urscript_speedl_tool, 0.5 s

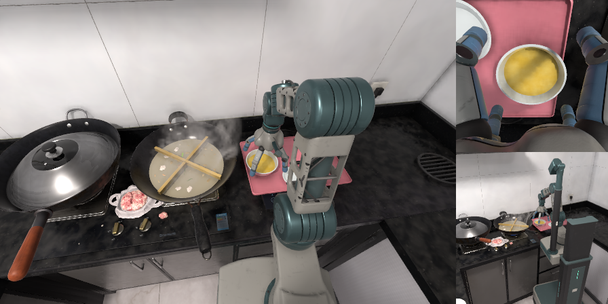R 146 623 517, 0 100 0, -80 0 60, 160, tips 0 -90 157, 90 0 158, 0 89 158, -89 0 157. Base. Head 2 49. Camera 757, 0 75 66, 100 0 0

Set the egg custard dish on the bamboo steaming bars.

speedl(in_tool([-0.006, 0.004, 0.012, 0.00, 0.00, 0.00]), a=5)
rq_move(2)
set_thumb([0.000, 0.000, 0.000])
set_index([0.000, 0.000, 0.000])
set_middle([0.000, 0.000, 0.000])
set_ring([0.000, 0.000, 0.000])
set_base([0.000, 0.000, 0.000])
set_head([0.00, 0.00])
